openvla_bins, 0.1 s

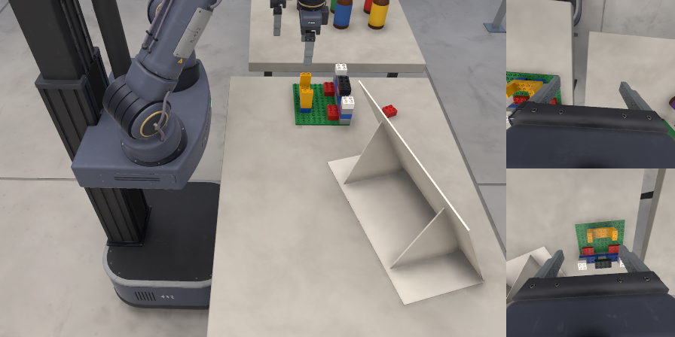R 142 -319 1129, 1 66 75, 2 -75 66, 102. L 74 -462 1335, 0 66 75, 2 -75 66, 110. Base. Camera 851, 0 -67 -75

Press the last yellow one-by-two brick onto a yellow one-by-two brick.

127 124 124 128 129 129 255 128 128 128 128 128 128 255 128 128 128
